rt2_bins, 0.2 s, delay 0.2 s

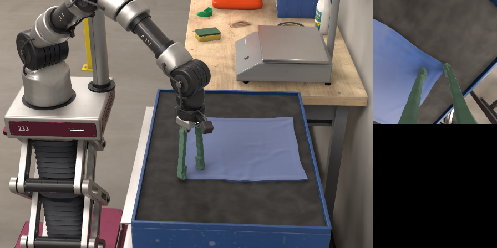R 429 468 979, 1 1 -100, 72 -69 0, 47. Camera 1754 523 1889, -86 -4 -51, -5 100 0

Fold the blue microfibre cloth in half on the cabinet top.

0 128 128 128 128 128 128 130
